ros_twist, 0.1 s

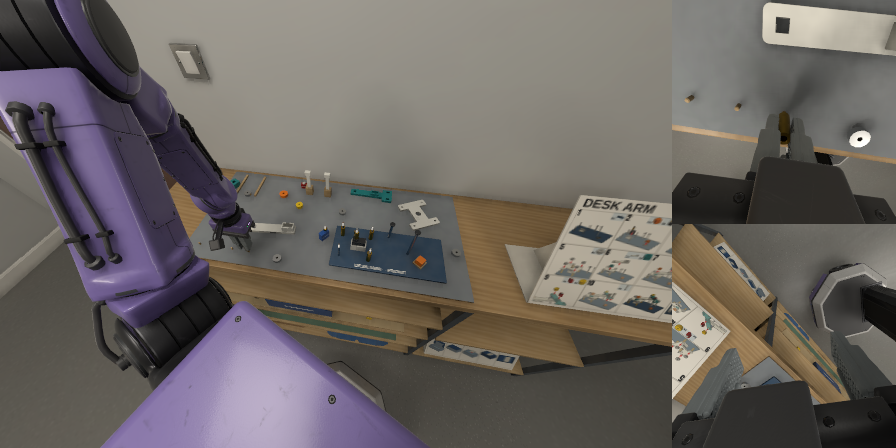R 391 -335 301, 0 0 -100, -99 10 0, 94. L 267 474 53, 0 0 -100, 40 -91 0, 13. Base. Head 34 52. Camera 114 43 615, 52 34 -78, 56 -83 0

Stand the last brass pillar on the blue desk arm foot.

right_twist: {linear: {x: 0.000, y: 0.000, z: 0.000}, angular: {x: 0.00, y: 0.00, z: 0.00}}
right_gripper: {position: 0.094}
left_twist: {linear: {x: 0.003, y: 0.005, z: 0.066}, angular: {x: 0.00, y: 0.00, z: 0.00}}
left_gripper: {position: 0.000}
cmd_vel: {linear: {x: 0.000, y: 0.000}, angular: {z: 0.00}}
head: {pan: 0.00, tilt: 0.00}
